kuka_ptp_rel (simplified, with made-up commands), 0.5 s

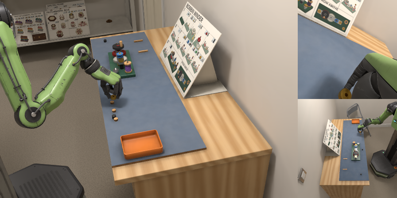R joints -6 29 132 -101 54, 398 -314 52, 0 0 -100, 72 -69 0, 9, tips 15 30 124, 15 63 125, 7 44 68, -10 40 60. Torso joints 700. Base. Camera -99 -1353 780, 45 70 -55, 82 -57 -6

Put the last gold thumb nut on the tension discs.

PTP_REL {A1 5.87, A2 -8.60, A3 -0.85, A4 1.03, A5 -17.82}
GRIP(0.0)
SET_middle({middle_x 0.2, middle_y 1.1, middle_z -4.1})
SET_ring({ring_x 0.0, ring_y 2.1, ring_z -2.9})
